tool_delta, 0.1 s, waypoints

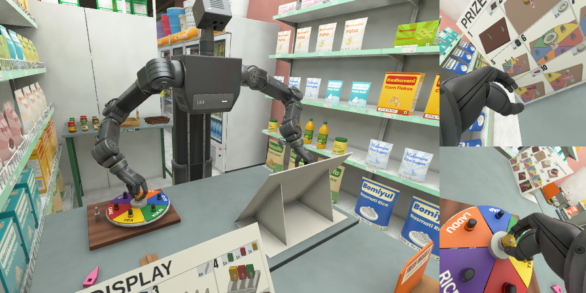R -296 457 740, 0 100 0, 99 0 -15, 19, tips 11 26 103, 19 58 105, 5 56 104, -8 33 50, -18 33 45. L 384 418 909, 0 100 0, -71 0 70, 31, tips 13 -17 105, 20 -61 106, 6 -61 106, -9 -34 56, -18 -33 50. Base. Camera 540, 1 32 95, 100 -3 0

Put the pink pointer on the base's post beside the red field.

R499500500500500526485t505526489i499482495m499488495r499500499l500500499 L500501500500499500499t501500500m500500500r500500500l500500500 B500500500
